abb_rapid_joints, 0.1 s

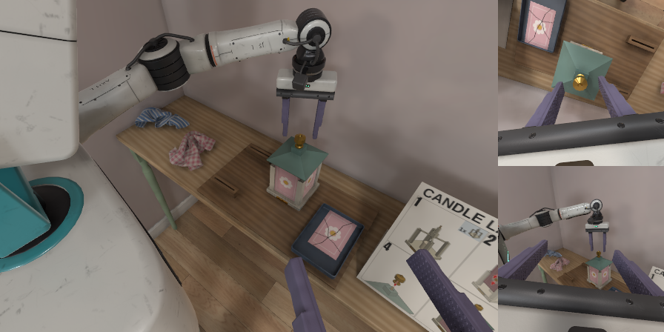R joints 0 38 67 141 -51 85 2, 278 -243 1265, 55 83 -7, 80 -55 -23, 128. L joints 99 6 -87 47 -87 98 -103, 597 68 1063, 2 0 -100, -58 82 -2, 67. Torso joints 403. Base. Camera 140 -243 1519, 44 51 -74, 73 -68 -4
T_ROB_R: MoveAbsJ [-0.3,38.1,67.3,141.5,-51.3,84.6,2.4], vmax, fine, tool0;
T_ROB_R: g_MoveTo 128.0;
T_ROB_L: MoveAbsJ [98.7,5.6,-87.0,46.6,-86.9,97.6,-103.3], vmax, fine, tool0;
T_ROB_L: g_MoveTo 67.2;
Set_torso [402.6];
Set_base [0.0,0.0,0.0];

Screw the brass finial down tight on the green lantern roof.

T_ROB_R: MoveAbsJ [-0.3,38.2,67.3,141.6,-51.3,84.6,2.5], vmax, fine, tool0;
T_ROB_L: MoveAbsJ [100.3,13.5,-85.6,62.2,-87.3,95.4,-95.1], vmax, fine, tool0;
T_ROB_L: g_MoveTo 70.1;
Set_base [-0.2,0.0,0.0];
